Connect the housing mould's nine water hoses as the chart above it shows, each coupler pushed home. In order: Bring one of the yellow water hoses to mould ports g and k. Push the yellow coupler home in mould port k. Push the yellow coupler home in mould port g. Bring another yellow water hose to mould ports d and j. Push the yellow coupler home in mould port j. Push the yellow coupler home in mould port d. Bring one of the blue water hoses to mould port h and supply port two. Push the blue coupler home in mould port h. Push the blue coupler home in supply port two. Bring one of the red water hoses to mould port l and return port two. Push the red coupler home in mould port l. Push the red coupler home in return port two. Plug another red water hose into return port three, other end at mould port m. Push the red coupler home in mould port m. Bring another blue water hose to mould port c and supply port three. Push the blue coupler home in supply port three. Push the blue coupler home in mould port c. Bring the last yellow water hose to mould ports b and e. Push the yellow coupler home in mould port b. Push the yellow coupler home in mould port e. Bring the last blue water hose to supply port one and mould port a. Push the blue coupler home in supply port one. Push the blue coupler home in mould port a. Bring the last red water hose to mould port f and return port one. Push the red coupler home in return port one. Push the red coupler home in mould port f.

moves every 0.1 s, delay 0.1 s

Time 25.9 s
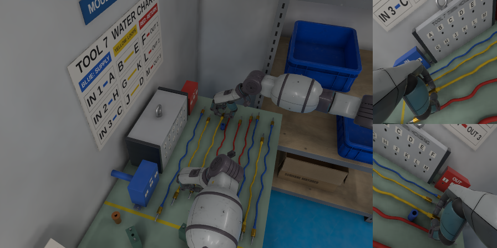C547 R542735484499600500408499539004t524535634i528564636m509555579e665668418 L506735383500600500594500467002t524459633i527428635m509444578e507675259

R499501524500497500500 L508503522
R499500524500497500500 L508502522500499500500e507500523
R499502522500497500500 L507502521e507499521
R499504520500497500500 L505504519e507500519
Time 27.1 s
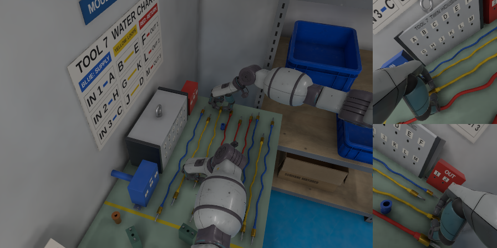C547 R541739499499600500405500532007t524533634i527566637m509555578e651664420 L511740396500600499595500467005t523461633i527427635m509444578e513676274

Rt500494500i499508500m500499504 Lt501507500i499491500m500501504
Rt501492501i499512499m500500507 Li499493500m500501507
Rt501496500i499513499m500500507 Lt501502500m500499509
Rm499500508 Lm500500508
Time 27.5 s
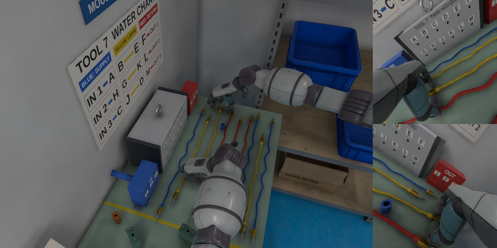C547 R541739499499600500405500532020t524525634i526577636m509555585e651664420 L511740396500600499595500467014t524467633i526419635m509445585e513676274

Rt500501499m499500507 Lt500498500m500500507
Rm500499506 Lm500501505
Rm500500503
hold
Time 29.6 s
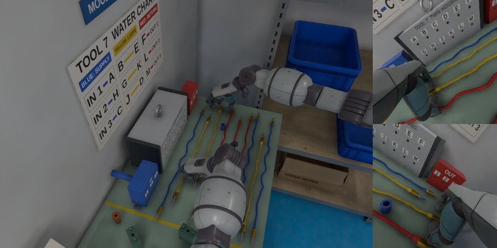C547 R541739499499600500405500532020t524527633i526582636m508554592e651664420 L511740396500600499595500467012t524465633i526419635m509446592e513676274

Rt500502500
Rt500502500
Rt500503500
Rt500503500
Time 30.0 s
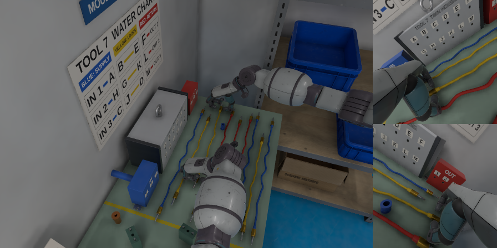C547 R541739499499600500405500532018t524529633i526582636m508554592e651664420 L511740396500600499595500467012t524465633i526419635m509446592e513676274

Rt500503500
hold
R501500500t500503500
R504500498t500503500
R506500497 L501500499
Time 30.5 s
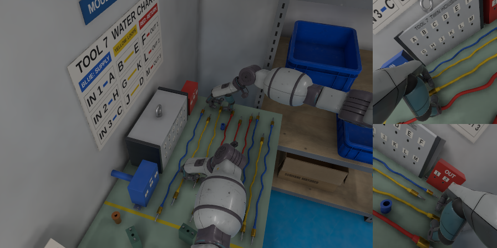C547 R541739499499600500405500532015t524533634i526582636m508554592e651664420 L511740396500600499595500467012t524465633i526419635m509446592e513676274

R505502498 L501501499
R502504500 L500502499
R500507500 L500503500
R500507500 L500504500
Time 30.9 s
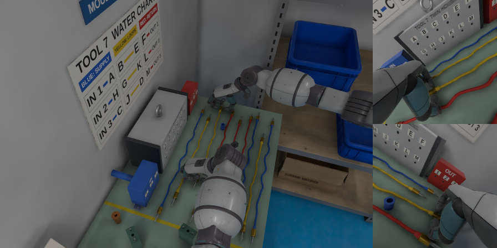C547 R543740498499600500405499532012t524535634i526582636m508554592e653665420 L511740396500600500595500467012t524465633i526419635m509446592e513677273

R501505500
hold
R501504500500500499500t500499499 Li500499501
Rt500501499i500498500m500500499 Lt500499500i500501501
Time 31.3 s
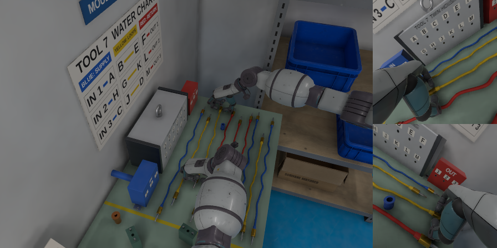C547 R543740498499600500405499533012t524535633i526581635m508554593e653665420 L511740396500600500595500468012t524465633i526419634m509446592e514677273

Rt500503499i500495499m500499496 Lt500495500i500504501
R501505500t500504499 L499504500
R501504500t500504499i500496499m500500496 Li500504501
Ri500497500m500500496 Lt500501500i500504501
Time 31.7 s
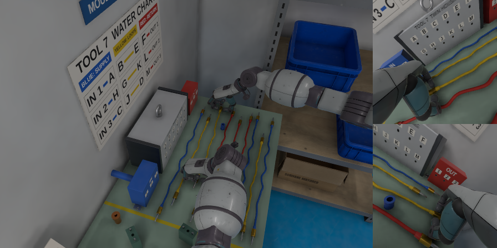C547 R543741498499600500405499533008t524537632i526578633m508554589e653665420 L511740396501600500595499468009t524464633i526422635m509446592e514677273

Rt500503500m500500496 Li500504501
Ri500497500m500500496 Li500504501
R500503500t500503500m500500496 L500504500i500504501
Ri500497500m500500496 L501504500i500504501
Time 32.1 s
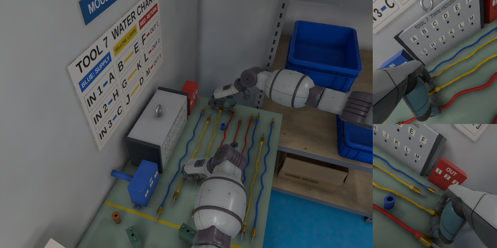C547 R543741498499600500405499533003t524541632i527575633m508554585e653665420 L510740396501600500595499468008t524465633i527426635m509446592e513677273

Rt500503499m500500496 Li500504501
Rt501503499i501497500m500501497 Li500504501
R500503500 L501504500i500501501
Rt501503500i501497500m500502499 Lt500496499i500501499
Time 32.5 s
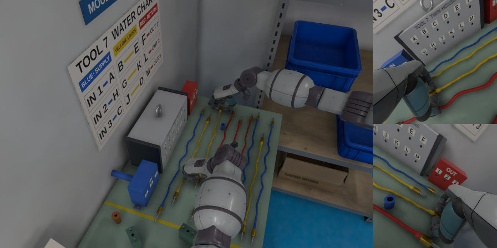C547 R543741498499600500405499533002t524542632i527574633m508554580e653665420 L511740396500600500595500468006t524465633i527431635m509446592e513677273

Ri500497500 Lt501494498i501503498m500500497
R500503499 Lt501493498i501505498m500501496
Rt500504499i500496499 L500503501
R500503500 Lt501494498m500500496
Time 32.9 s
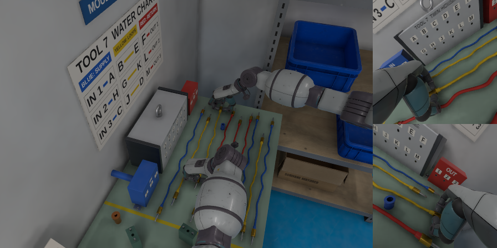C547 R543741498499600500405499533002t524542632i527574634m508556579e653665420 L511740396500600500595499468004t524463633i528431634m509446590e514677273

Lt501493498i501505498m500500496
R501503500 Lm500500496
Lm500500496
hold
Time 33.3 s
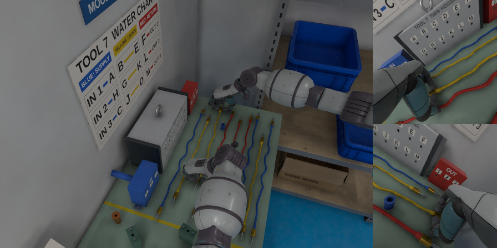C547 R543741498499600500405499533002t524542632i527573634m508556579e653665420 L511740396500600500595499467003t524462633i528432634m509446585e514677274

R500501500 L499501501m500500496
R500498500 L499499501
R500495500 L500495501m500499497
R501491500 L501491501
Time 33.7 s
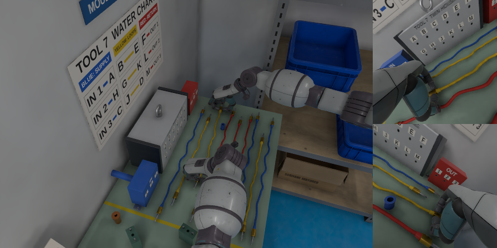C547 R543740498500600500405500533002t524542632i527574634m508556579e653665420 L511740396500600499595499467003t523462633i528431635m509446581e513677274

R501488500 L501488500
R501487500 L501489500
R500492500 L500493500
L500498500500500500500
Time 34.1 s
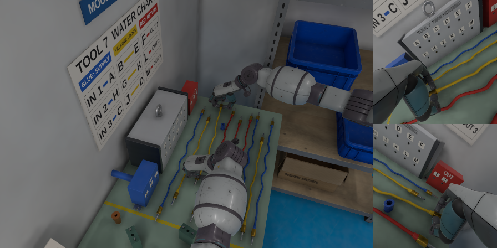C547 R543736498500600500405500533002t524542632i527573634m508556579e655664421 L511736396500600500595500467003t524462633i528431635m509445579e513676274

hold
hold
hold
hold
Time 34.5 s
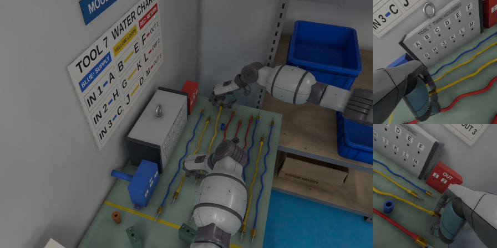C547 R543735498500600500405500532002t524542632i527573634m508556579e655664421 L511735397500600500595500468003t524462633i528431635m509445579e513676274

R500490498501500500500t502506498i501494498 L501491500499500500500t501491497i501507497m500499500
R498479496502500499500t502511496i502490496m500499501 L500481502498500501500t502487495i502511495m500499501e495491507
R498468495503499499500t502513494i502488494 L500470504497500501500t502484493i502514493m500499500e493487511
R498467493503498499500t502513494i502488494 L501468505497500501500e494486513
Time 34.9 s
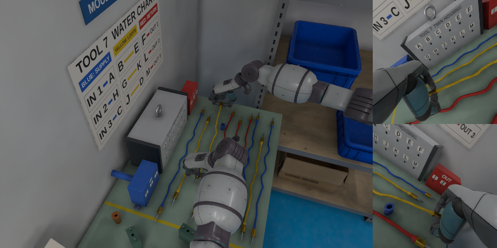C547 R543731498500600502405499533001t524542632i527573634m508556579e657663422 L511731397499600499595500467003t523461633i528432635m509444579e512674275

R499468491503497499500t502514494i502487494 L502468505496501501500t503484493i501514492e494487513
R497466488503495499500m500501499 L502466504496503502500e493485513
R497467482503490499500 L503466502495505502500e491484511
R496469476504485500500 L504467500494507502500e490483509
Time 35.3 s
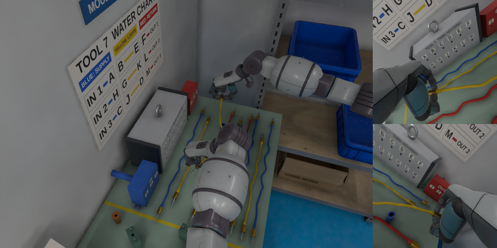C547 R542717494501600507404499528000t524543633i527572635m508555579e662659424 L511718398497600494594501466002t522461633i532433635m509444579e509668280

R496474472503482500500 L504471498494508502500e490484507
R496478471503481500500 L504476498495509503500e490485504
R496482470503481500500 L504481497495510502500
R496483469503481500500 L503481498495510502500
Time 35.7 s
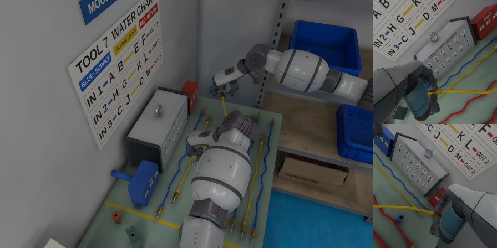C547 R541706484499599513400498506001t523543633i527572635m508556579e667656426 L513706397493599488590501456001t522460633i532433635m509444579e505662282

R496482469502480500500 L503480498495510502500t506485493i498514492m500500499
R496483469502480500500 L504482497495510503500
R495486470502480500500 L503484497495510503500
R493488470502481500500 L501486498495509503500
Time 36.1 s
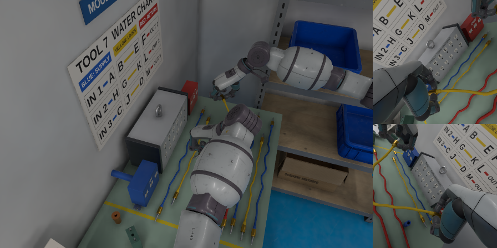C547 R539698472495598517402499479001t523543633i527572635m508556579e669654427 L514698396487598482582501443002t522460633i530433635m509444578e501657283

R489491471502480500500 L499490499495509503500
R484494471502480500500 L497495499495510504500
R480498471501480500500 L494499499495510504500
R479500471501480500500 L492501500495510505500e492487499
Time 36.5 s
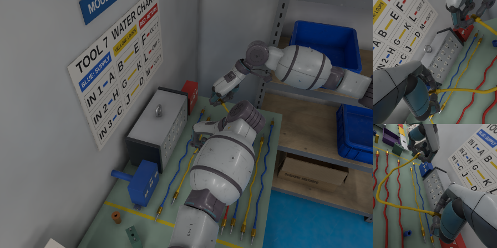C547 R535694460489598519412500453001t523543633i527572635m508556579e666654427 L513694395479595478574501432002t523461633i530432635m509444578e499652283

R478503471501480500500 L492504500495510505500
R478507471501481500500 L492506500496510505500
R476516474500481499500 L492510501496510504500t506484493
R475525479499481498500 L492514503497509504500
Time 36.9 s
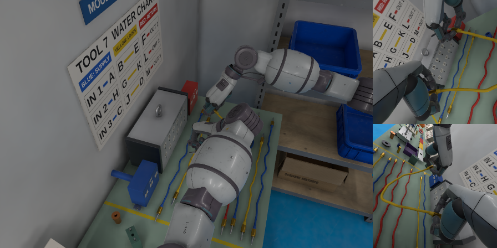C547 R526696448484597518428501430001t523543633i527572635m508556579e656656426 L510695395469592475563500422002t523461633i530432635m509444578e496648283

R473536487498483497500 L494520505498508503500
R472543494499485496500e452503490 L495525506499508501500
R474547499498488495500 L496528505500507500500
R476545501498490494500 L495527505500505500500
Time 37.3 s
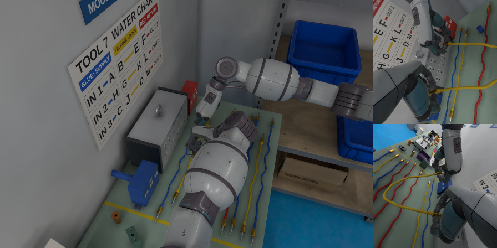C547 R516709442483598512448502415001t523543633i527572635m508556579e639659422 L507702397462589475553500415002t524461633i530432636m509444578e496649281

R479541504498493494500 L495524503500504500500e502505497
R481536505498496493500 L496518503501503500500e501502498
R486527506498498493500 L495512503
R490519504499499494500t504513494 L496509503
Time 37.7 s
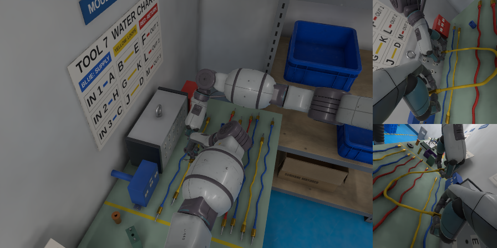C547 R507726443490599506458502409000t523543633i527572635m508556579e617657416 L505712399460589477548500412002t524461633i530432636m509444578e497651280

R495510502500500496500
hold
R500500501
L501500500
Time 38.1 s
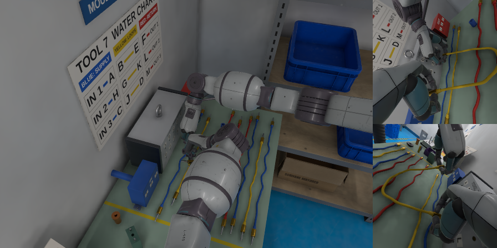C547 R504731443496600504459502409001t524543633i527572635m508556579e606654412 L503714399460589478548500412002t524461633i530432636m509444578e497652280

hold
hold
R500500500
Lt506484494i501515491
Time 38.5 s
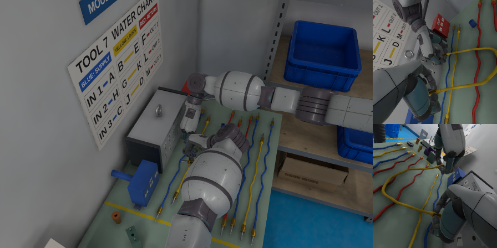C547 R504731444496600505459503409001t524543633i527572635m508556579e606654412 L504714399460589478548500412002t524461633i530432636m509444578e497652280

hold
hold
Lt504484493i503513492
hold
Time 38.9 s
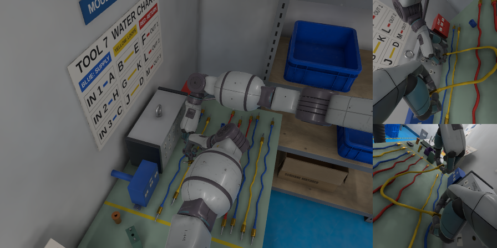C547 R505731444496600505459503409001t524543633i527572635m508556579e607654412 L504714399460589478548500412002t527460634i527432636m509444578e497652280

hold
hold
hold
hold
Lt501485494i503514491
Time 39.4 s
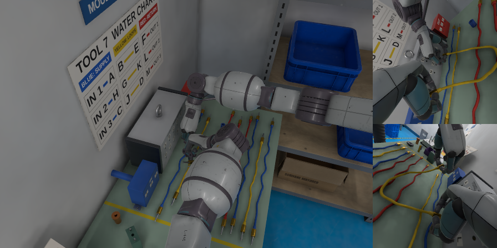C547 R505731444496600505459503409001t524543633i527572635m508556579e607654412 L504714399460589478548500412002t527460634i527432636m509444578e497652280

hold
hold
hold
hold
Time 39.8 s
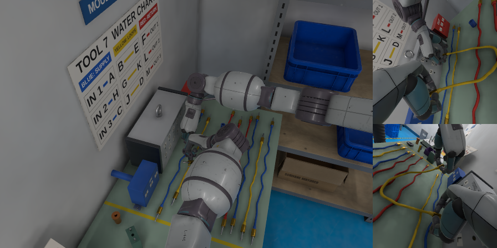C547 R505731444496600505459503409001t524543633i527572635m508556579e607654412 L504714399460589478548500412002t526460634i527432636m509444578e497652280

hold
hold
hold
hold
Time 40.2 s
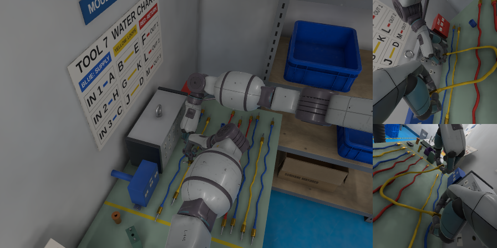C547 R505731444496600505459503409001t524543633i527572635m508556579e607654412 L504714399460589478548500412002t526460634i527432636m509444578e497652280

hold
hold
hold
hold
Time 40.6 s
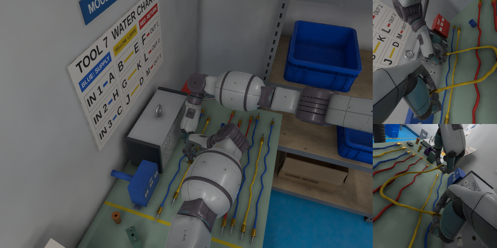C547 R505731444496600505459503409001t524543633i527572635m508556579e607654412 L504714399460589478548500412002t526460634i527432636m509444578e497652280

hold
Lt500486494i503515490
hold
hold
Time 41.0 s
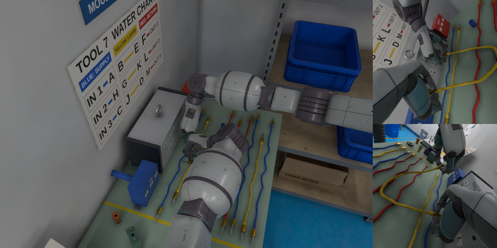C547 R505731444496600505459503409001t524543633i527572635m508556579e607654412 L504714399460589478548500412002t526460634i528432636m509444578e497652280

hold
hold
hold
hold
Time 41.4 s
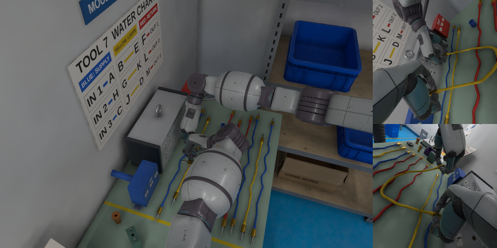C547 R505731444496600505459503409001t524543633i527572635m508556579e607654412 L504714399460589478548500412002t525460634i529432636m509444578e497652280

hold
hold
Rt504513495i503487493
hold
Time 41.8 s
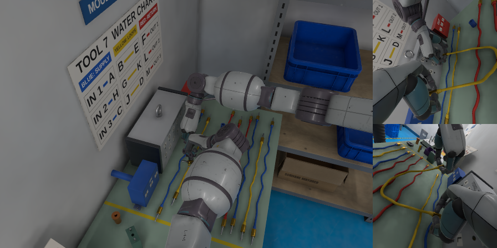C547 R505731444496600505459503409001t524543633i527572635m508556579e607654412 L504714399460589478548500412001t525460634i529432636m509444578e497652280

hold
hold
hold
hold
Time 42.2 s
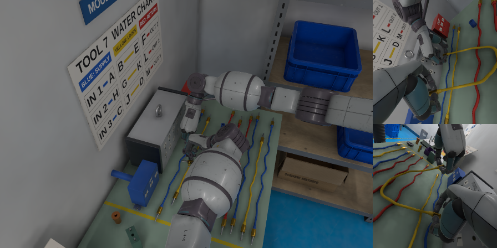C547 R505731444496600505459503409000t525543633i529572635m508556579e607654412 L504714399460589478548500412001t524460634i529432636m509444578e497652280

hold
hold
hold
hold
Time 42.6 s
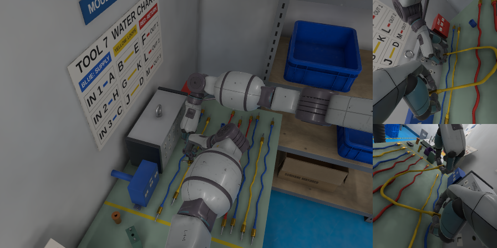C547 R505731444496600505459503409000t525543633i529572635m508556579e607654412 L504714399460589478548500412001t524460634i529433635m509444578e497652280

hold
hold
hold
hold
R495501501
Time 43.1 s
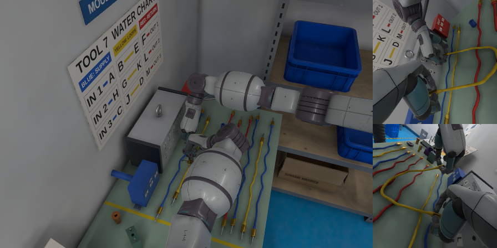C547 R505731444496600505459503409000t525543633i529572635m508556579e607654412 L504714399460589478548500412001t524460634i529433635m509444578e497652280

R490502503
R488501503
R491500502
R494499502
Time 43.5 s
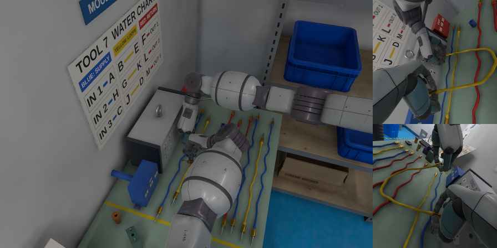C547 R501732445496600505459503409000t525543633i529572635m508556579e601651410 L504714399460589478548500412001t524460634i529432635m509444578e497652280

R495500501
R495500501
R495500501
hold
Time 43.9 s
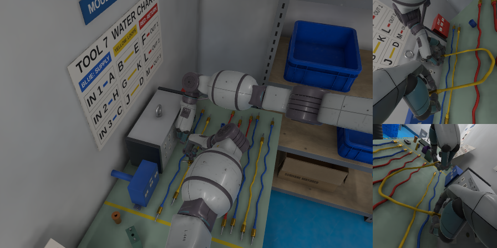C547 R499732445496600505459503409000t525543633i529572635m508556579e596649409 L504714399460589478548500412001t524460634i529432636m509444578e497652280

R499500500
hold
hold
hold
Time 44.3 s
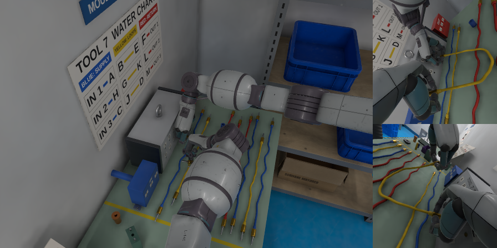C547 R499732445496600505459503409000t525543633i529572635m508556579e595648408 L504714399460589478548500412002t524460634i529432636m509444578e497652280

hold
hold
R499500500
hold
hold
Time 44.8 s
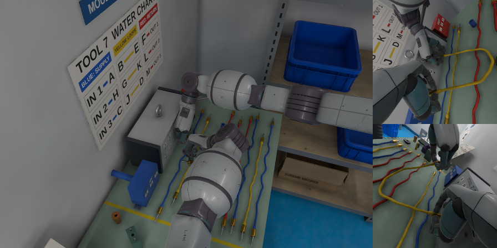C547 R499732445496600505459503409000t525543633i529572635m508556579e595648408 L504714399460589478548500412002t524460634i529432636m509444578e497652280

hold
hold
hold
R497498500502501504500
R496495500503501509500t503511496i501488493
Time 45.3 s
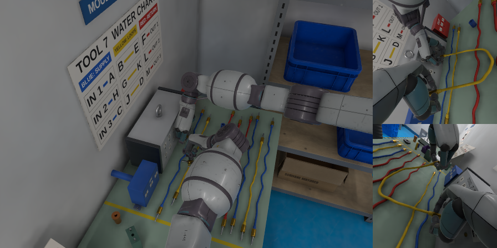C547 R498732445496600505459503409000t525543633i529572635m508556579e595648408 L504714399460589478548500412002t524460634i529432636m509444578e497652280

R495494500503501512500t502510496i500489493
R494494501503500512500t502507497i501492495 Lt503486494i502515489
R495496501502500508500t500503499i501497498
R498498501t499500500i502499500
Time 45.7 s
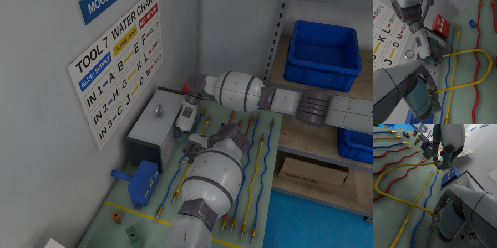C547 R496730445482598510458501409001t527543633i528573635m508556579e606655411 L504714399460589478548500412002t525460634i528432636m509444578e497652280

R501500499500499502500t499499500i500500499
R504500498500498501500t499499500
R508501497500496501500t500499500i500501500
R511501496500494502500t500497499i500504500
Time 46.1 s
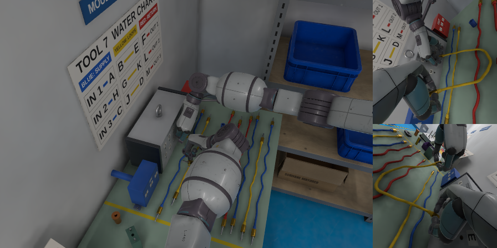C547 R497729445479597510459501409003t526541634i528573635m508556579e609657412 L503714399460589478548500412002t525460634i527432636m509444578e497652280

R513502496500493502500t499495500i499506500m500499504
R512501496501494502500t499495500m500498509 L500500500
R508500498t499498500i498503500m500498509
R503500499t499500500m500499509
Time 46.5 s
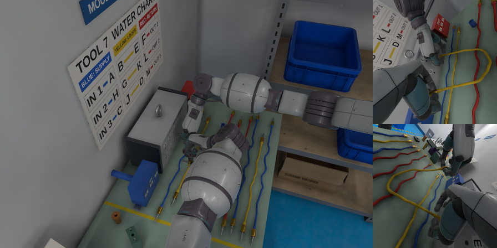C547 R501730443476597509467501406010t525536633i528579635m508554585e615659413 L504714399460589478548500412002t526460634i527432636m509444578e497652280

R500500500499499500500t499501500m500500506
Rt499502500i499499500m500501504
R500500500500500500500t500505500i500496501 Lt501486494
R500500501m500500501
